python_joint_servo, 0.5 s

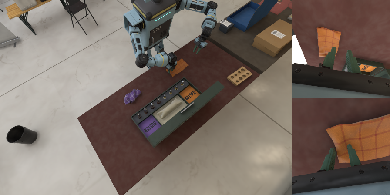R joints 85 29 -103 104 -112 73 -100, 389 -107 827, 0 0 -100, 0 100 0, 32. L joints 89 46 -83 106 90 -72 -33, 452 151 974, 0 -34 -94, 100 0 0, 28. Torso joints 494. Base. Camera 1022 -785 2036, -41 21 -89, 60 79 -9
right.servo_j([1.487, 0.511, -1.804, 1.823, -1.954, 1.279, -1.738])
right.gripper.move(0.032)
left.servo_j([1.561, 0.804, -1.456, 1.847, 1.579, -1.263, -0.569])
left.gripper.move(0.028)
torso.move(0.494)
base.move(0.000, 0.000, 0.000)

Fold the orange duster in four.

right.servo_j([1.516, 0.593, -1.729, 1.876, -1.808, 1.322, -1.653])
right.gripper.move(0.038)
